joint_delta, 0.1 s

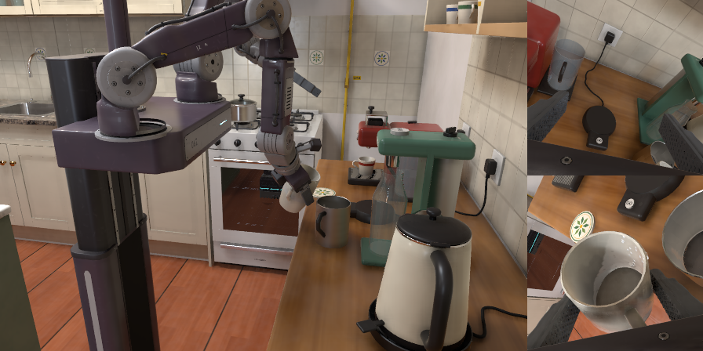R joints -26 61 121 128 46 39, 357 124 120, 13 69 -71, 66 -60 -46, 83. L joints 68 16 144 86 59 40, 364 347 355, 84 -21 -50, -9 -96 25, 110. Torso joints 880. Camera 474 -910 535, -19 92 -34, 98 20 0

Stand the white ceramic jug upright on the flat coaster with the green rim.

R479491503535496403490 L501501500500500500500
